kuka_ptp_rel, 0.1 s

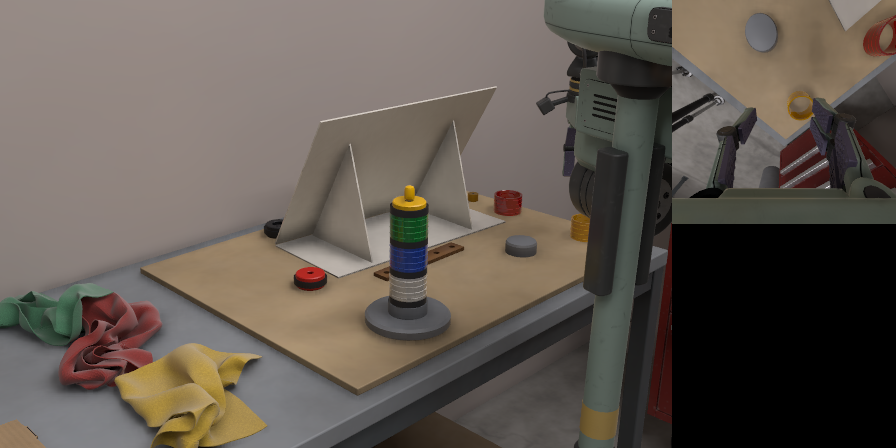R joints 100 102 -72 122 -70 98 -33, 532 -228 146, 0 0 -100, 85 -53 0, 70. Torso joints 584. Base. Camera -554 874 613, 82 -45 -35, -49 -87 -2

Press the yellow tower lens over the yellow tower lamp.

PTP_REL {A1 0.01, A2 -0.08, A3 -0.11, A4 -0.18, A5 -0.06, A6 0.02, A7 -0.21}
SET_base({forward 3.0, left -7.7, turn_left 0.01})
